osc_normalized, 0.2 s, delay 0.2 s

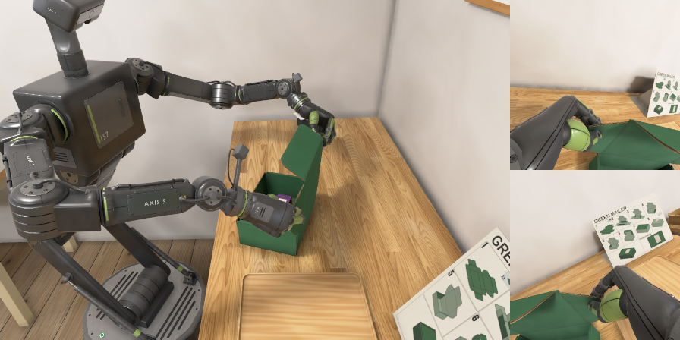R 669 -113 1002, 22 78 -59, 94 -32 -7, 0, tips 14 40 124, 18 51 124, 7 52 125, -10 41 58, -21 39 52. L 671 235 1001, 21 -78 -59, -95 -31 6, 0, tips 14 -41 124, 23 -51 126, 4 -54 125, -10 -41 57, -22 -41 52. Base. Camera 827 -749 1543, -30 78 -55, 94 34 -5

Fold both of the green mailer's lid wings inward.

[-0.029, 0.004, -0.001, -0.015, 0.007, -0.147, 1.00, -0.007, -0.002, -0.002, 0.000, 0.000, 0.000, -0.003, -0.006, -0.008, -0.006, 0.005, -0.003, -0.003, 0.006, -0.007, -0.032, -0.005, 0.001, 0.009, -0.005, 0.148, 1.00, 0.000, 0.000, 0.000, 0.000, 0.000, 0.000, 0.000, 0.000, 0.000, 0.002, -0.011, -0.005, 0.000, 0.000, 0.000, 0.000, 0.000, 0.000]
